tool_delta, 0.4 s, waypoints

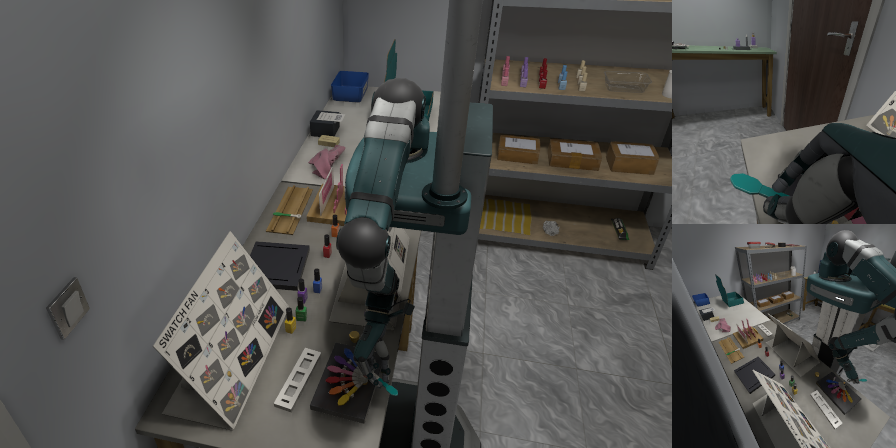R 81 1106 841, 36 81 -46, -82 3 -58, 0, tips 15 37 124, 16 56 125, 7 45 63. Base. Camera 1193, -2 60 80, 100 3 0

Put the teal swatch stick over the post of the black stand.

R490502496498498500500t501513496i502487495m500499501 B500500500
